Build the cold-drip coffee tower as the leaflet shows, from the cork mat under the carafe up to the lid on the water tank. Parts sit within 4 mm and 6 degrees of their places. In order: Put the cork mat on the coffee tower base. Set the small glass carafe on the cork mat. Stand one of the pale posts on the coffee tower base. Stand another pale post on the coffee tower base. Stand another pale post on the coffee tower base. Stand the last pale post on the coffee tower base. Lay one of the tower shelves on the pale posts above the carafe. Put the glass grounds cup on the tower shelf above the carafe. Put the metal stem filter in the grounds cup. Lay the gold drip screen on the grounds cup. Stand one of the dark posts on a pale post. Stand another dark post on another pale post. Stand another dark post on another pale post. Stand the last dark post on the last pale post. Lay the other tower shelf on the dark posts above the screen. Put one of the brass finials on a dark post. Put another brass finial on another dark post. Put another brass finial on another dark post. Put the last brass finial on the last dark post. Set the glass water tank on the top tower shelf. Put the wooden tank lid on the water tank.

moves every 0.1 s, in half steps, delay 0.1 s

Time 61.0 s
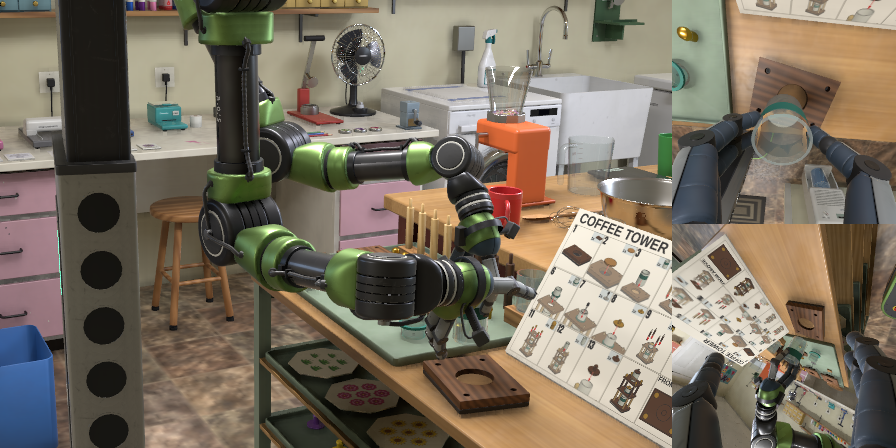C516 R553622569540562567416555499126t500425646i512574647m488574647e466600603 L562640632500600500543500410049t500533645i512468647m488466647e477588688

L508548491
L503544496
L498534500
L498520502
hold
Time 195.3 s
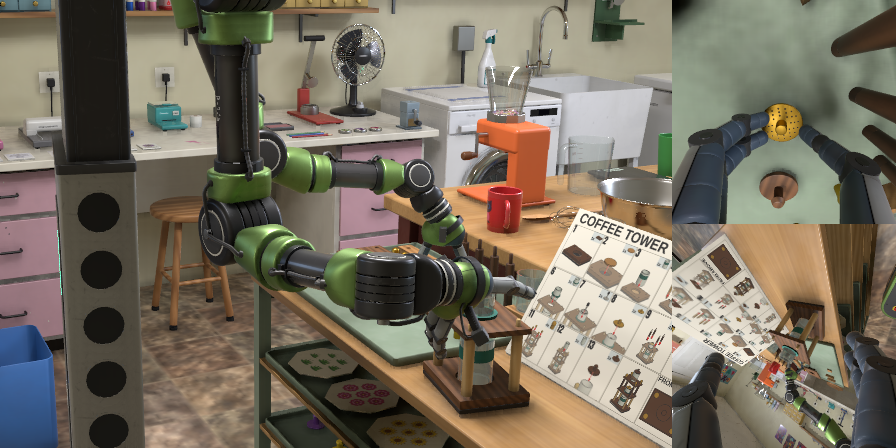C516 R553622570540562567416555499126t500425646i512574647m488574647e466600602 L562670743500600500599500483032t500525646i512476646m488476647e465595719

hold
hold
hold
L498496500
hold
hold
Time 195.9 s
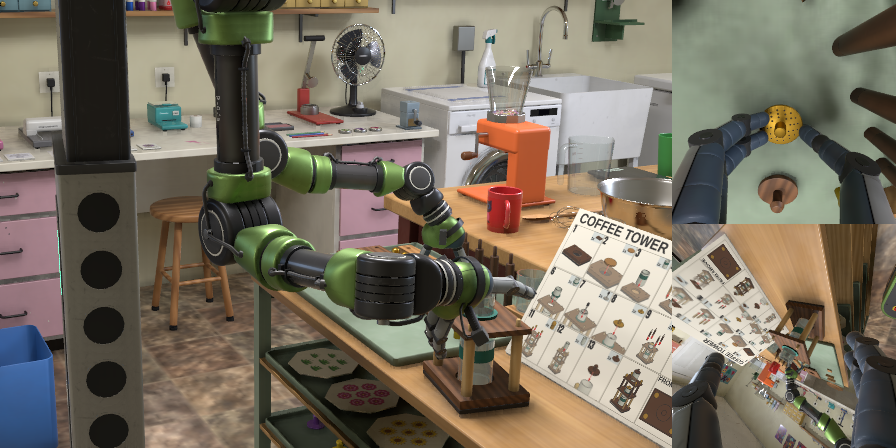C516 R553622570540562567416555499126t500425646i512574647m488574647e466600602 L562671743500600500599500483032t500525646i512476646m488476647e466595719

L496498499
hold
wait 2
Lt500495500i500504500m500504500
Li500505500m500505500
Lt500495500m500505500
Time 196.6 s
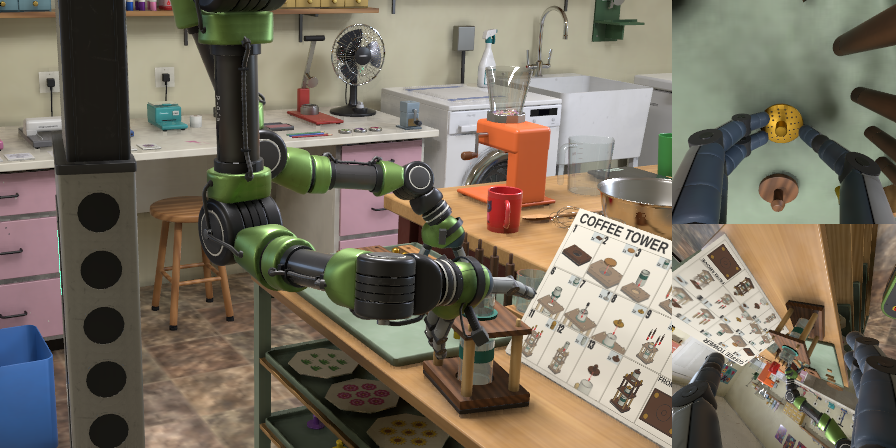C516 R553622570540562567416555499126t500425646i512574647m488574647e466600602 L562671743500600500599500483030t500524646i512477646m488477647e465595719

Lt500495500i500505500m500505500
Lt500495500i500505500m500505500
Lt500495500i500505500m500505500
Lt500495500i500505500m500505500
Lt500495500i500505500m500505500
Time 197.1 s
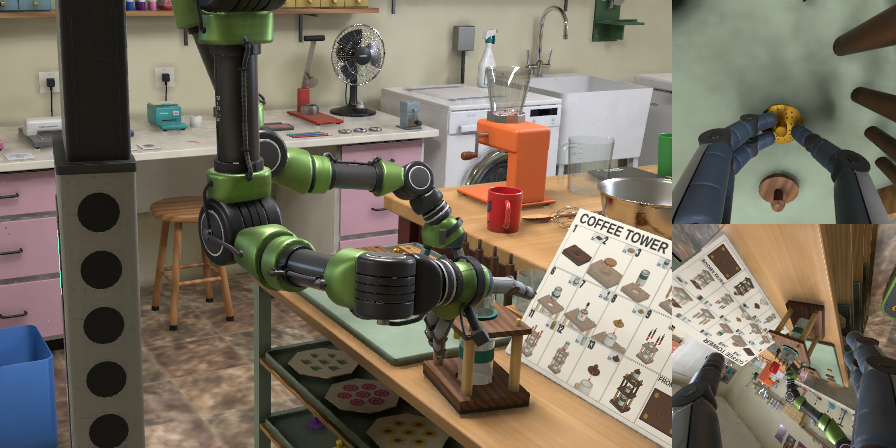C516 R553622570540562567416555499126t500425646i512574647m488574647e466600602 L562671743500600500599500483014t500516646i512485646m488484647e465595719

Lt500495500i500505500m500505500
Lt500494500i500505500m500505500
Lt500499500i500505500m500505500
Li500500499m500506500
Lt500496499i500502499m500503499
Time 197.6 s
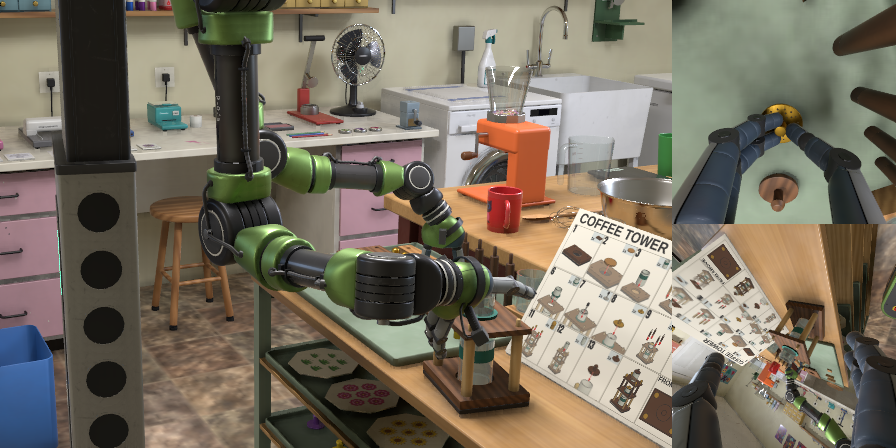C516 R553622570540562567416555499126t500425646i512574647m488574647e466600602 L562671743500600500599500483003t500511646i512490647m488490648e465595719

Lt500492497i500504498m500504497
Lt500491496i500505498m500504497
Lt500494497i500504499m500504498
hold
hold
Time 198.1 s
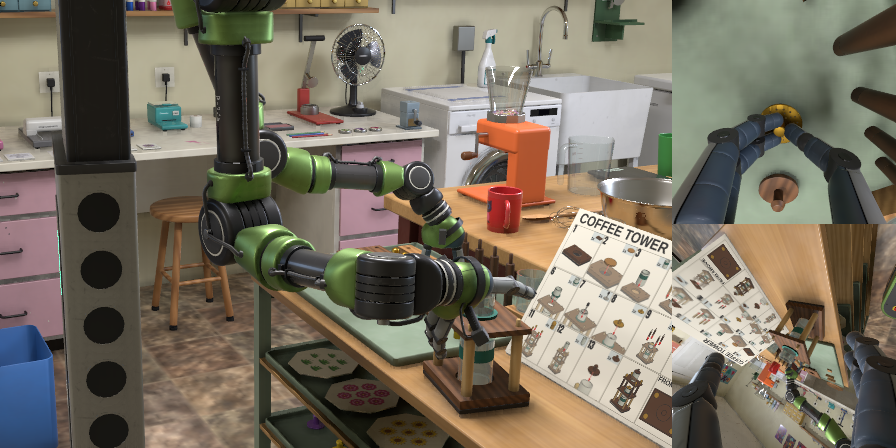C516 R553622570540562567416555499126t500425646i512574647m488574647e466600602 L562671743500600500599500483001t500509645i512490647m488490647e465595719

L500494502t500494498
L500488502
L500482502i500504498
L498480502i500505498
Lm500505498
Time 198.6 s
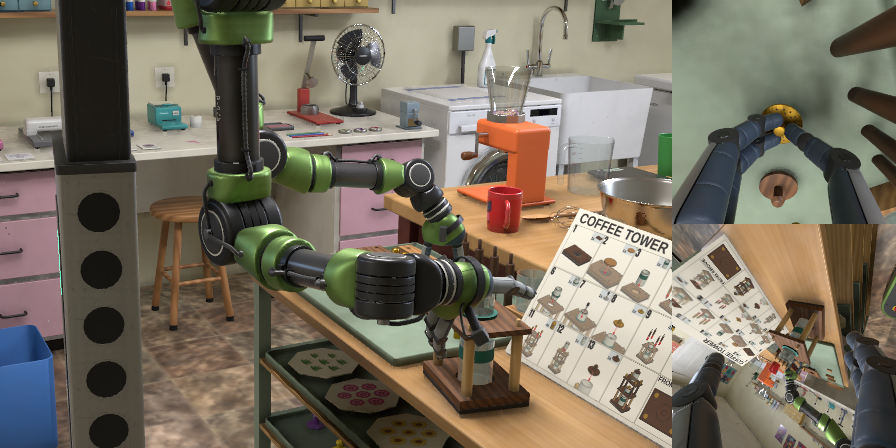C516 R553622570540562567416555499126t500425646i512574647m488574647e466600602 L562669743500600500599500483001t500509646i512490647m488490647e465595719

L498492500
hold
Lt500493497
hold
Lm500506498
L496492499
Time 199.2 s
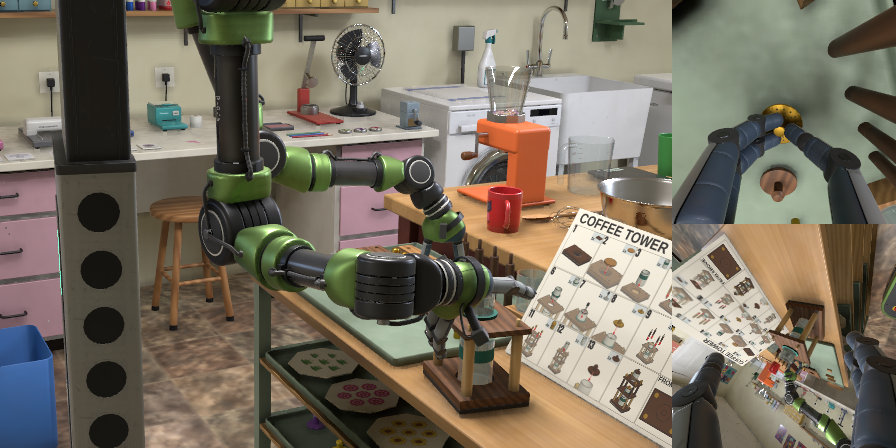C516 R553622570540562567416555499126t500425646i512574647m488574647e466600602 L562668743500600500599500483001t500509645i512490647m488490647e465595719

L496486497
L493474493
L492464489
L487448480
L487436469500502500500
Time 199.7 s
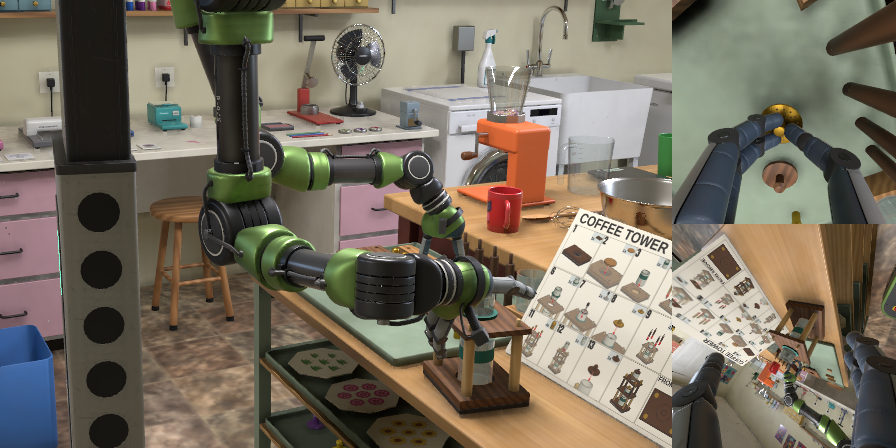C516 R553622570540562567416555499126t500425646i512574647m488574647e466600602 L561664742500600500599500483001t500509645i512490647m488490647e463596718

L489436456500510500500
L491444442500520500500
L496452426498528500500
L496456414498530500500
L495456406500532500500
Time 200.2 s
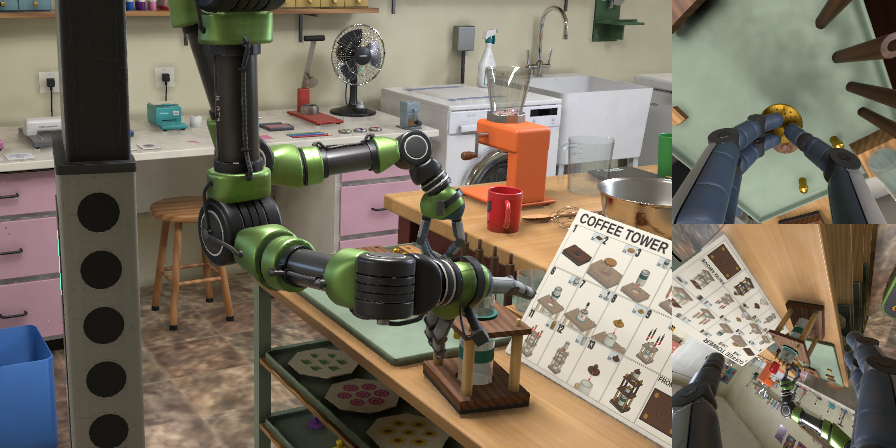C516 R553622570540562567416555499126t500425646i512574647m488574647e466600602 L560652732500600500597500474001t500509645i512490647m488490647e459597715

L492454401500532500500
L492452399500532502500
L494450402498532502500
L495450404498532502500
L497450406498534500500
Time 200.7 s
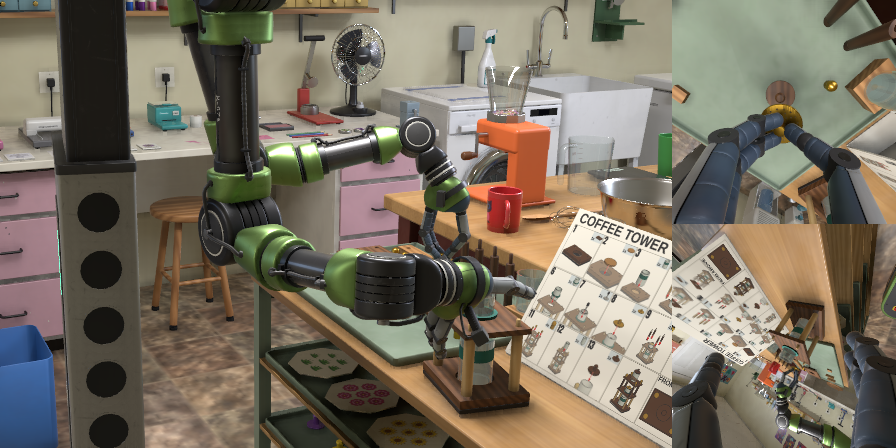C516 R553622570540562567416555499126t500425646i512574647m488574647e466600602 L559642710500600501588500452001t500509645i512490647m488491647e458597711

L497452406498534500500
L495452406498532500500
L493452404500532500500
L493452406500532500500
L495458404500534500500
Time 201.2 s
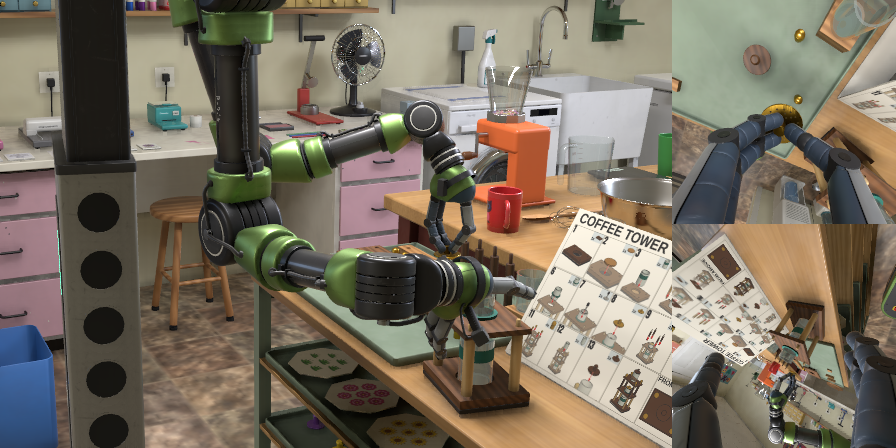C516 R553622570540562567416555499126t500425646i512574647m488574647e466600602 L558632690500600500573500432001t500508645i512490647m488491647e462596707

L495466404498536500500
L498472402498530502500
L498476398498524502500
L503482395498516500500
L505488393500514500500
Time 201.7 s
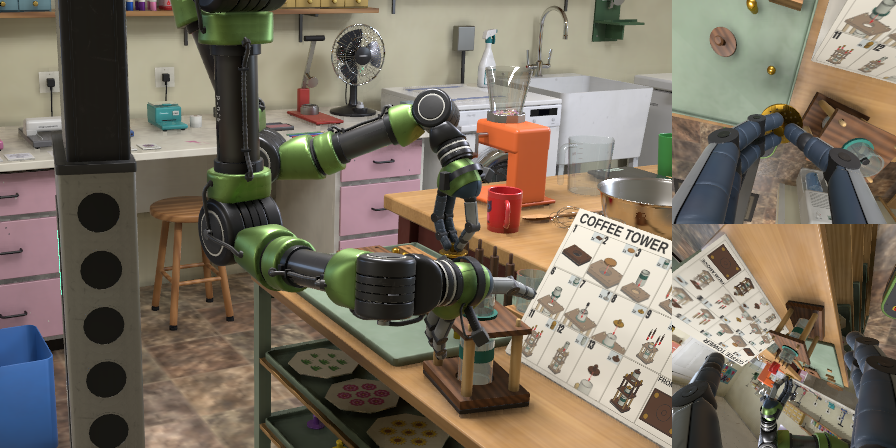C516 R553622569540562567416555499126t500425646i512574647m488574647e466600602 L558624668500600500555500416001t500508645i512490647m488491647e468594701

L511494394500512500500
L513496397498514500500
L514500401498514500500
L513500407498512500500
L510500416498510500500
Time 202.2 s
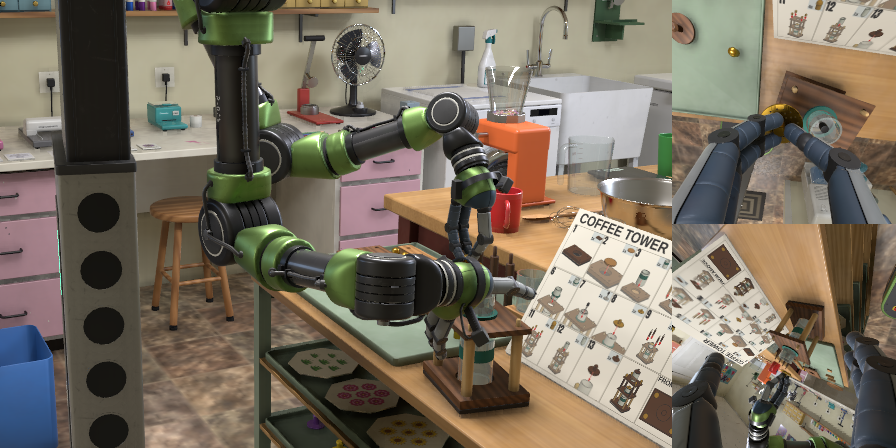C516 R553622569540562567416555499126t500425646i512574647m488574647e466600603 L561623645500600500546500411001t500508645i512490647m488491647e476590692

L505498430498510498500
L502504450
L501510468
L501516484
L499516496
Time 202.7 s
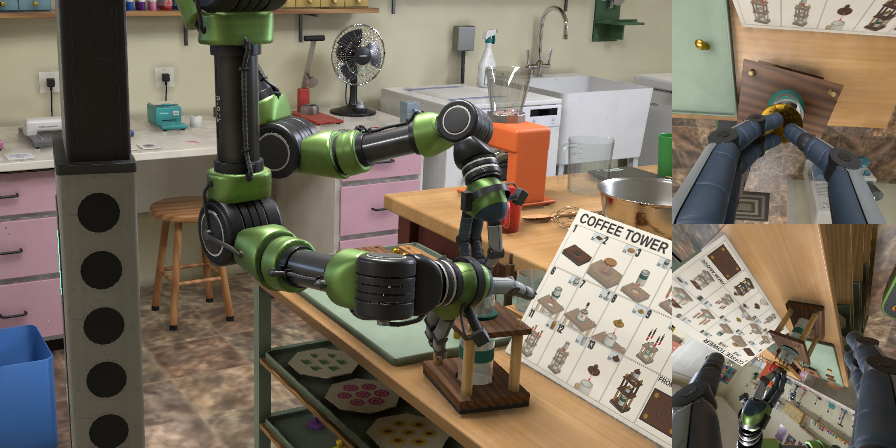C516 R553622569540562567416555499126t500425646i512574647m488574647e466600603 L562624631500600500540500408001t500508645i512490647m488491647e480586686

L500510500
hold
L498500502
hold
hold
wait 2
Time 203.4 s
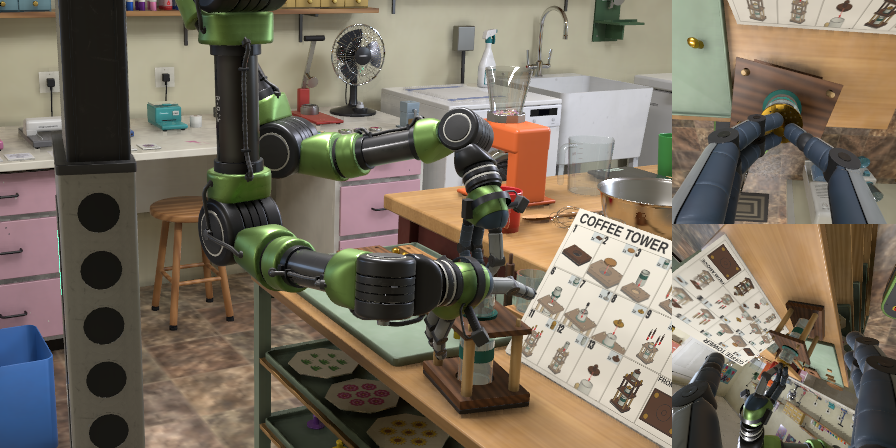C516 R553622569540562567416555499126t500425646i512574647m488574647e466600603 L563627629500600500540500408001t500508645i512490647m488491647e480586685

L497498504
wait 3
L498498502502500500500
L498500502
L498500500504500503500
L498500500
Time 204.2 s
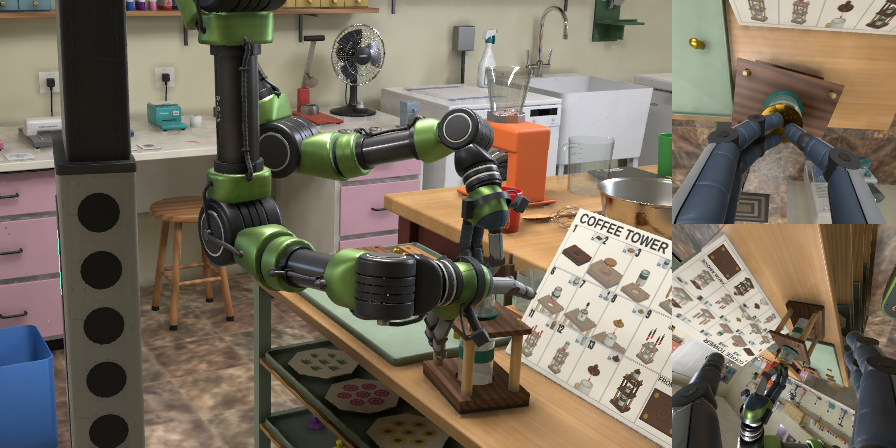C516 R553622569540562567416555499126t500425646i512574647m488574647e466600603 L563627630500600501540501408001t500508645i512490647m488491647e480586685

L500500500504500503500
hold
L498502502
L498502502502500500500
L498502500504500501500
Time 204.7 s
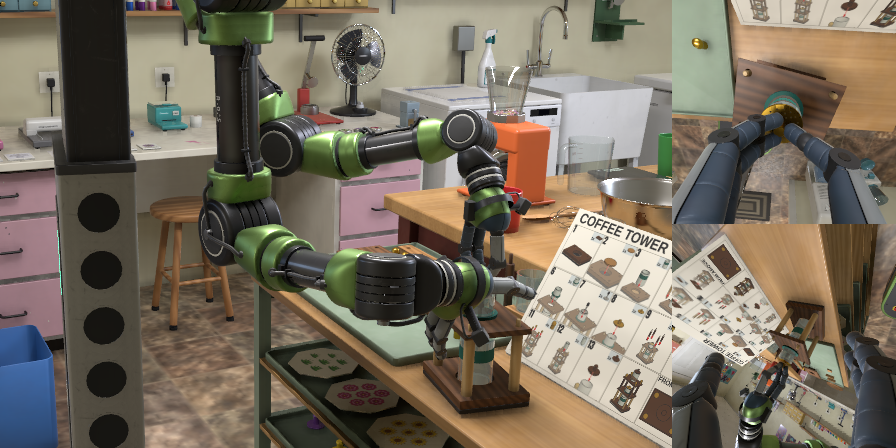C516 R553622569540562567416555499126t500425646i512574647m488574647e466600603 L563628630498600503540503408001t500508645i512490647m488491647e482585684

L500500498504502503500
L500500498504502503500
L500502500
L500502500502500500500
hold
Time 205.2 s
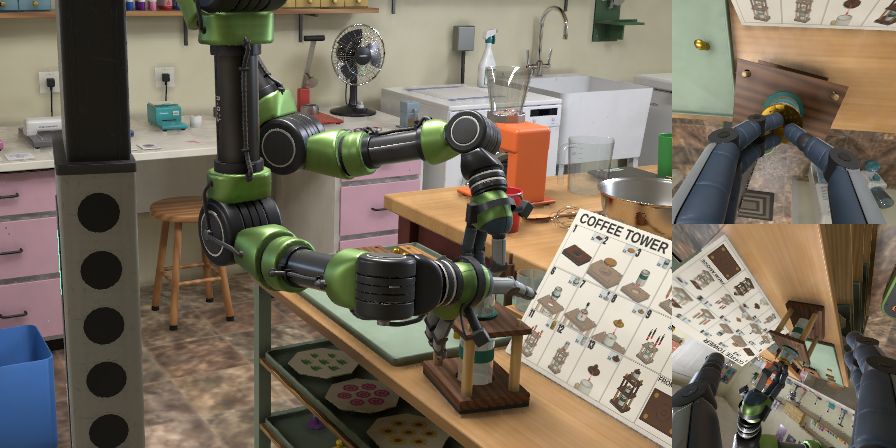C516 R553622569540562567416555499126t500425646i512574647m488574647e466600603 L563628629497600505539506408001t500508645i512490647m488491647e483583683

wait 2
L498500502
L498504502
L498506502
L496506501
hold
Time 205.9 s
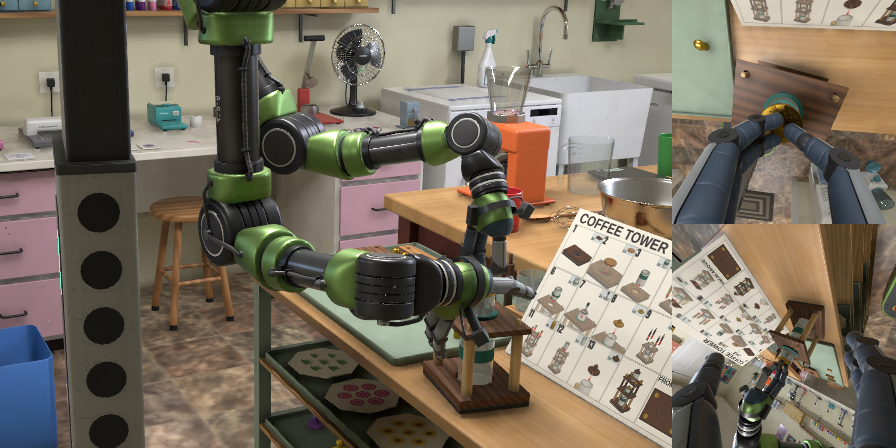C516 R553622569540562567416555499126t500425646i512574647m488574647e466600603 L564629629497600506539506408001t500508645i512490647m488491647e483583683

hold
hold
L498498502
L497496504t500499499i500500499m500500499
Lt500510500i500491500m500491500
Lt500516500i500486500m500487500
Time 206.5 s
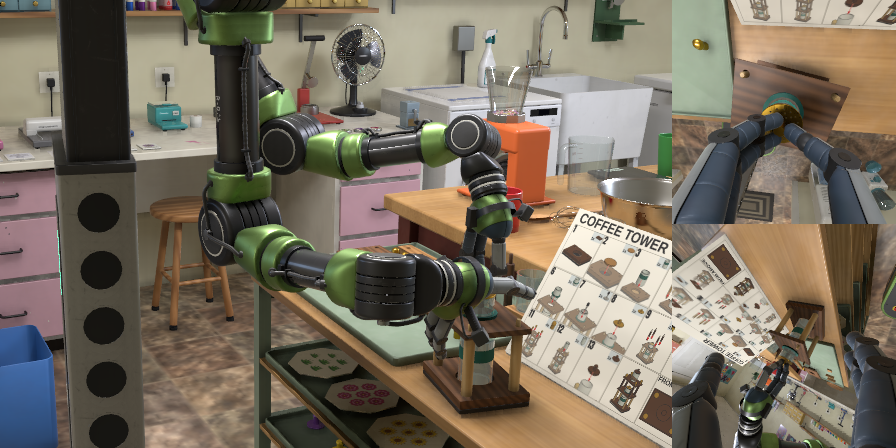C516 R553622569540562567416555499126t500425646i512574647m488574647e466600603 L563630629497600506539506408001t500509645i512490647m488490647e483583683

L498498502t500516500i500485500m500485500
Li500491500m500491500
L498492502t500504500
L498484502
L498472502
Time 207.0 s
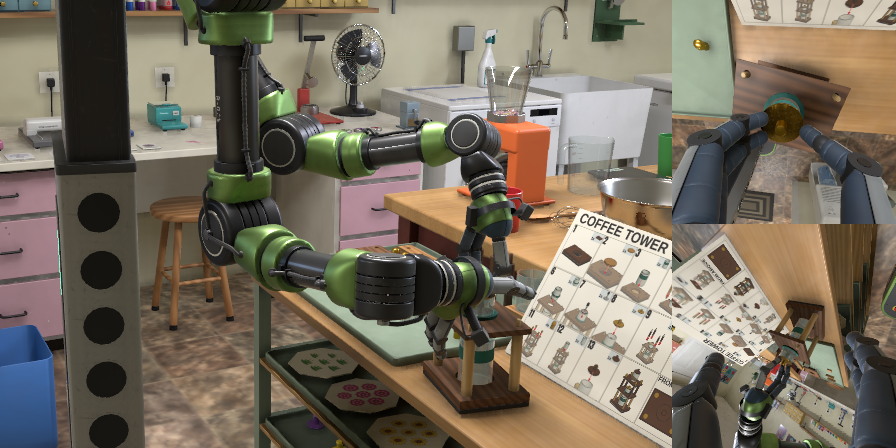C516 R553622569540562567416555499126t500425646i512574647m488574647e466600603 L563629629497600506539506408034t500526645i512475646m488475647e483583683

L496462501
L496460501
L496466501
L498478502
hold
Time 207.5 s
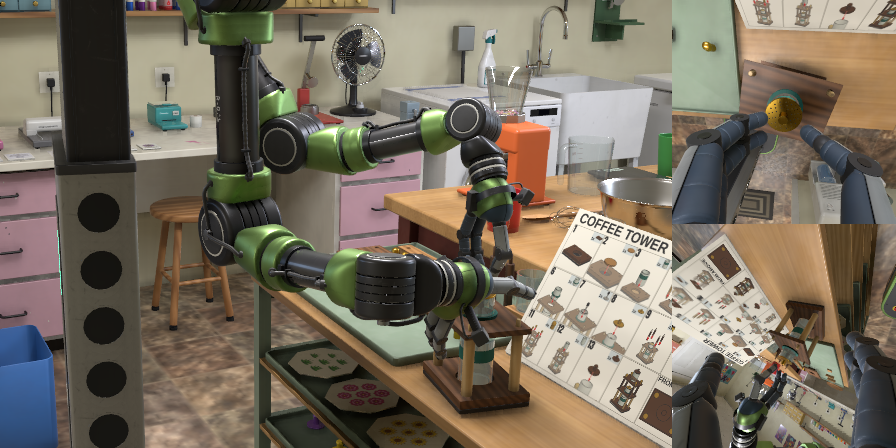C516 R553622569540562567416555499126t500425646i512574647m488574647e466600603 L563623629497600506539506408034t500526645i512475646m488475647e484583683

hold
hold
L498494510t500503500i500497500m500497500
L498490522
L498482540t500503500m500497500
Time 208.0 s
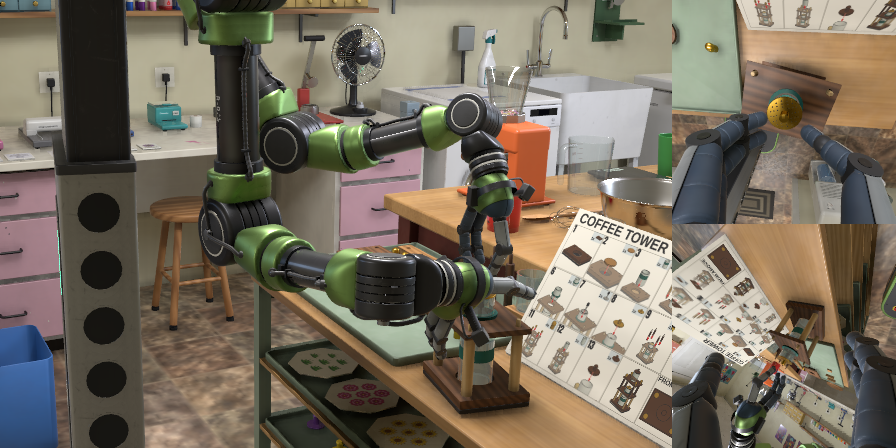C516 R553622569540562567416555499126t500425646i512574647m488574647e466600603 L563621630497600506539506408037t500528645i512473647m488474647e484583683

L499478559500498500500
L496482585500496500500
L497488605498492500500
L497496617498488498500
L501498620498484498500
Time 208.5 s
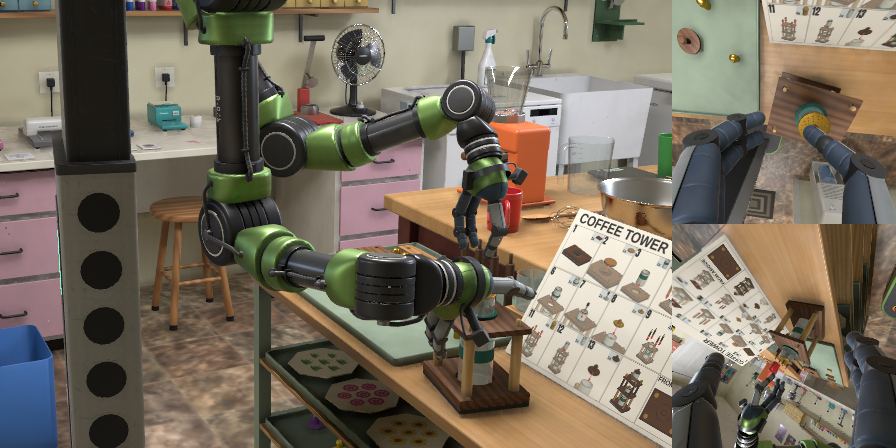C516 R553622569540562567416555499126t500425646i512574647m488574647e466600603 L563618646497600505542505409041t500530645i512472647m488472647e482586689

L501502620498484498500
L501502618498484498500
L501502620498484498500
L501504620498484500500
L507506621498484498500
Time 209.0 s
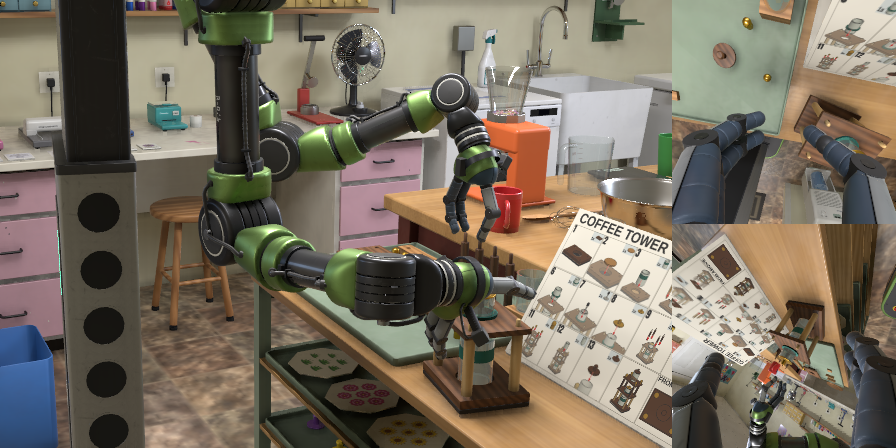C516 R553622569540562567416555499126t500425646i512574647m488574647e466600603 L564618672499600502553503415041t500530645i512472647m488472647e476591700

L511510621498484498500
L513510622498484498500
L511510621498484498500
L507512621498482498500
L507516621498478498500
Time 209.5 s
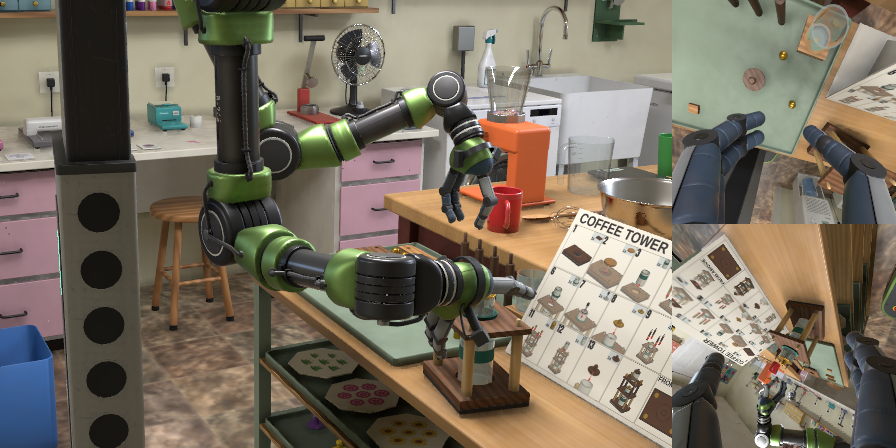C516 R553622569540562567416555499126t500425646i512574647m488574647e466600602 L567620698500600500563500422041t500530645i512472647m488472647e474592709

L509518619500476500500
L513520620500476500500
L516518616502476500500
L516520614502474500500
L520518615502474500500
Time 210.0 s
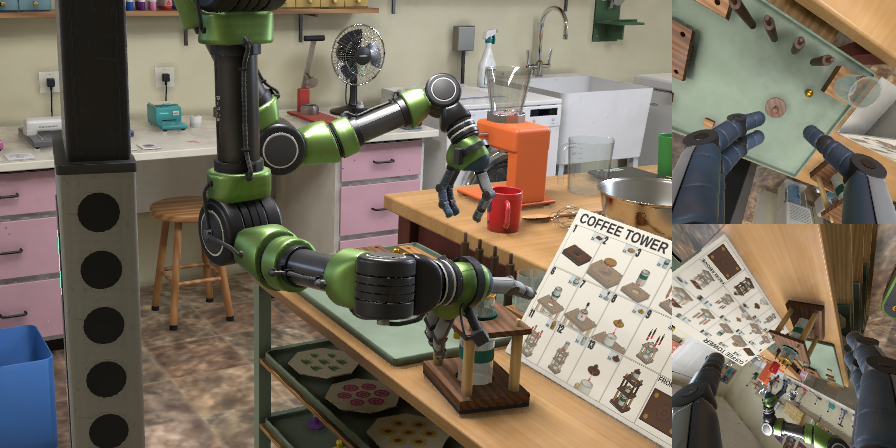C516 R553622570540562567416555499126t500425646i512574647m488574647e466600602 L570625724500600499576500435041t500530645i512472647m488472647e475591717

L520518617500474500500
L520518617500474498500
L516520614500474498500
L519524608502476498500
L520530601502478498500
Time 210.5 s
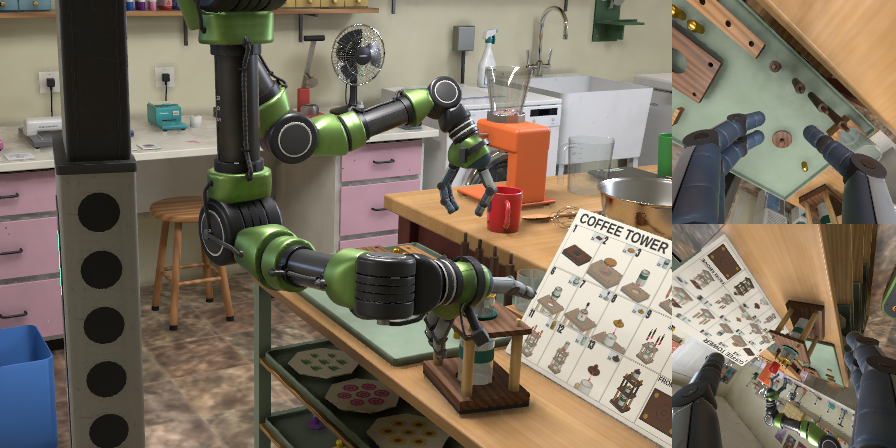C516 R553622570540562567416555499126t500425646i512574647m488574647e466600602 L574629749500600499587500451041t500530645i512472647m488472647e480588726

L518544576
L512558549
L506560523500498500500
L503554509
L500550502
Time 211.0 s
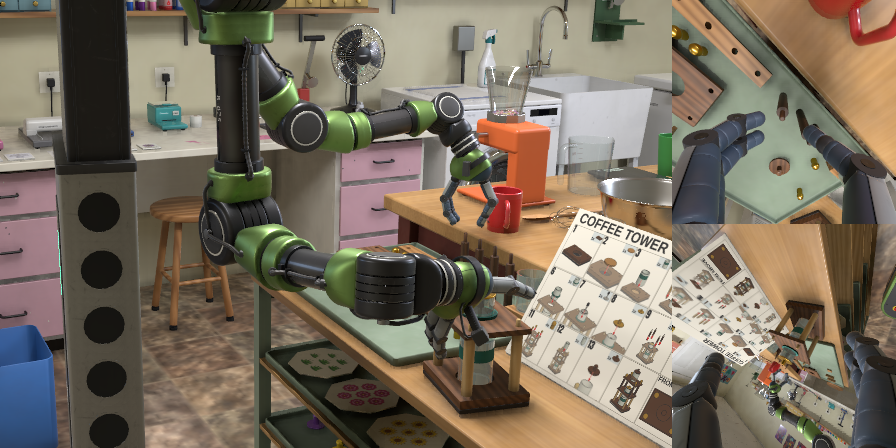C516 R553622570540562567416555499126t500425646i512574647m488574647e466600603 L578640762500600499591500458041t500530645i512472647m488472647e484583732

L496550497
L496548497
L498546500
L500538500
L498528502
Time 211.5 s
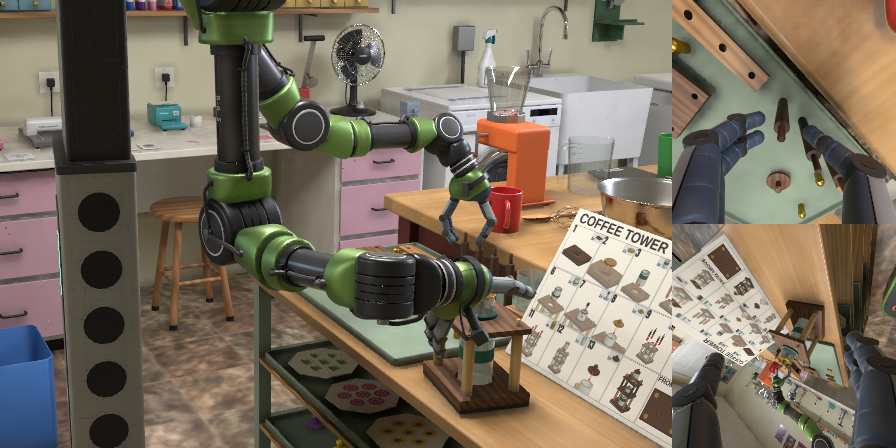C516 R553622570540562567416555499126t500425646i512574647m488574647e466600603 L578651762500600499591500458041t500530645i512472647m488472647e485583732

L498516500
hold
hold
L498498500
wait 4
L498498498
hold
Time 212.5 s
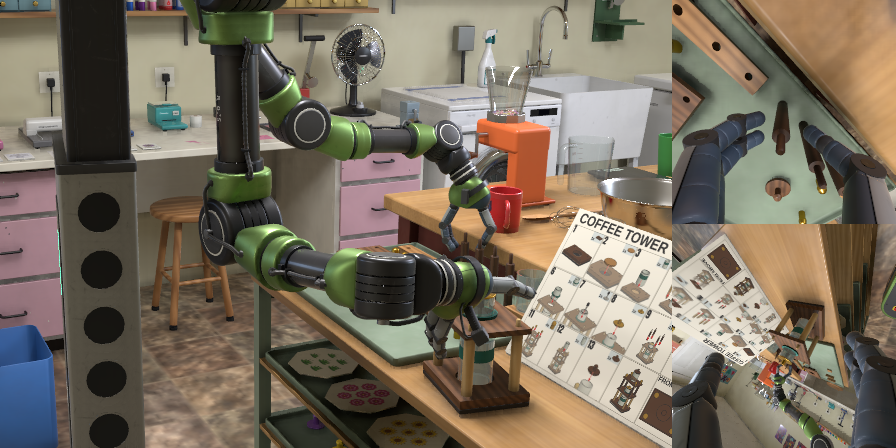C516 R553622570540562567416555499126t500425646i512574647m488574647e466600602 L578654762500600500591500458041t500530645i512472647m488472647e486582733

hold
hold
L500500502
L499500504
hold
hold
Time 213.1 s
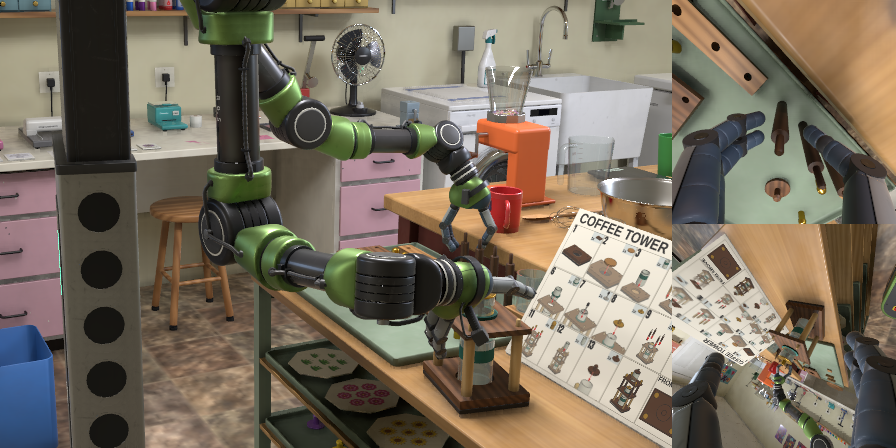C516 R553622570540562567416555499126t500425646i512574647m488574647e466600602 L578655762500600500591500458041t500530645i512472647m488472647e486582733

hold
Lt500496500i500504500m500505500
Lt500495500i500505500m500506500
Lt500495500i500505500m500506500
Lt500495500i500505500m500506500
Lt500495500i500505500m500506500
Lt500495500i500505500m500506500
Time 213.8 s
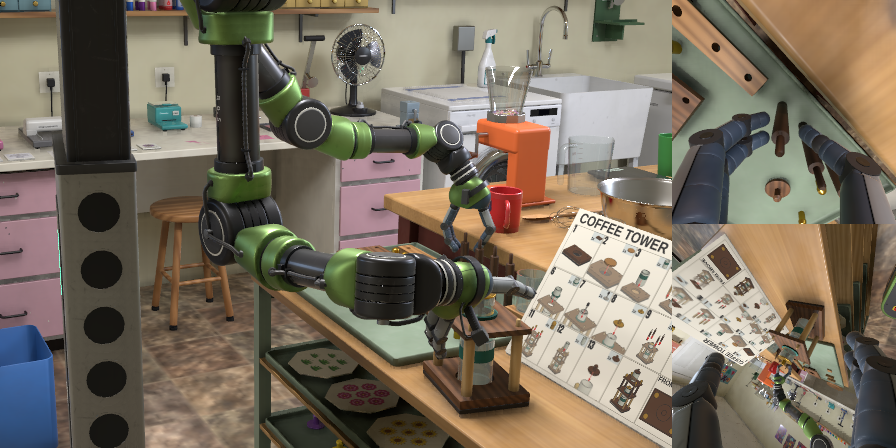C516 R553622570540562567416555499126t500425646i512574647m488574647e466600603 L578655762500600500591500458029t500524645i512477647m488478647e486582733

Lt500495500i500505500m500506500
Lt500495500i500505500m500506500
Lt500495500i500505500m500506500
Lt500495500i500505500m500506499
Lt500495500i500505500m500506499
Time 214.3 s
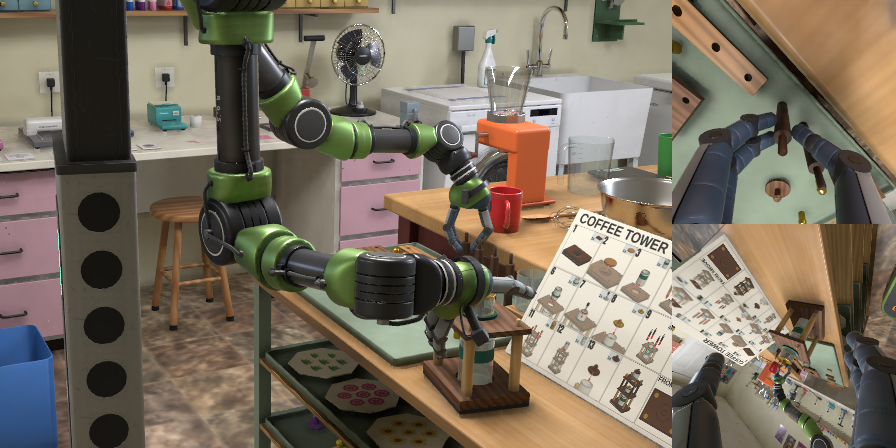C516 R553622570540562567416555499126t500425646i512574647m488574647e466600603 L578655762500600500591500458013t500516645i512485647m488487647e486582733

Lt500499500i500501500m500501500
Lt500492496i500506497m500506497
Lt500485492i500512494m500512494
Lt500479489i500516492m500516492
Lt500481491i500516493
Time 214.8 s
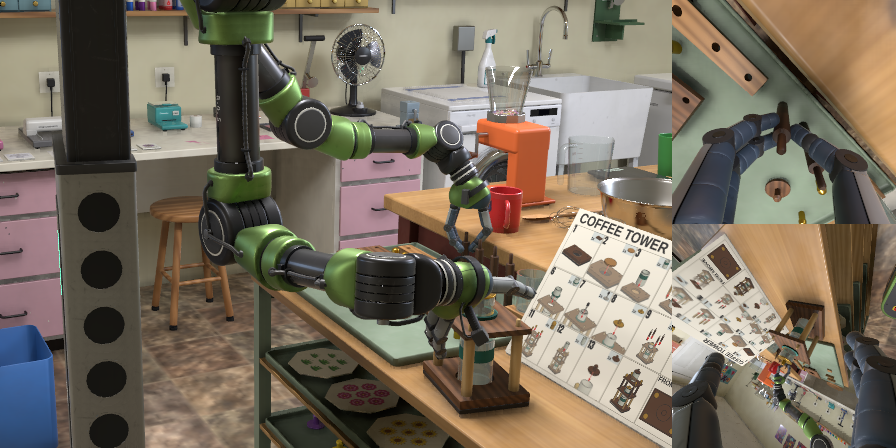C516 R553622570540562567416555499126t500425646i512574647m488574647e466600603 L578655762500600500591500458007t500513645i512487646m488491646e486582733

Lt500482491m500514494
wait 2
L498492500
L496484499
L496470499
L492460497
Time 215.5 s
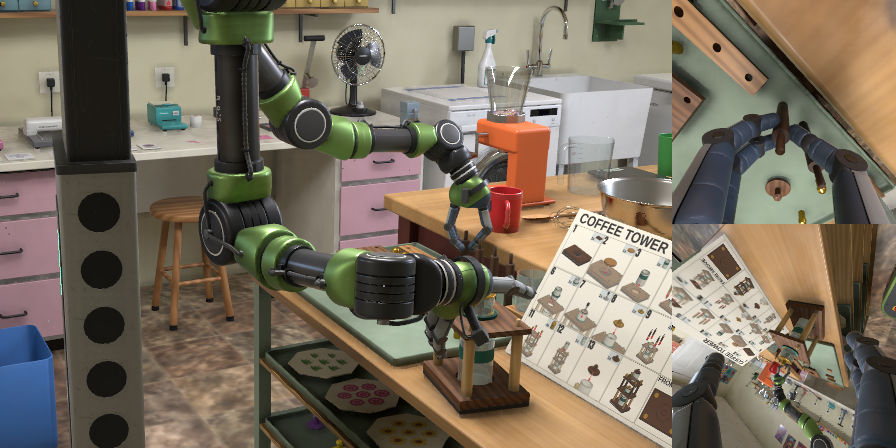C516 R553622570540562567416555499126t500425646i512574647m488574647e466600603 L578654762500600500591500458005t500512644i512487646m488492645e486582733

L485444492500502500500
L473432481500506500500
L459420467500512500500
L449412451500518500500
L445412436500520500500
